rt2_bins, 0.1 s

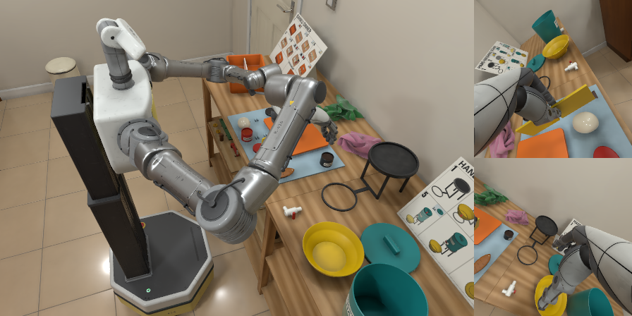R 553 -332 1241, 0 0 -100, 100 0 0, 104, tips 9 -10 133, 25 112 135, 7 113 135, -11 113 131. L 588 -61 1022, 0 0 -100, -26 97 0, 0, tips 17 -42 134, 18 -58 136, 7 -48 68, -11 -46 60. Base. Camera 144 -972 1919, 20 66 -72, 96 -28 0

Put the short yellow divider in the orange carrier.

0 128 128 128 128 128 128 0 128 128 128 128 128 128 128 128 128 128 128 128 129 141 129 130 128 143 255 128 128 128 128 128 128 128 128 128 128 128 128 128 128 128
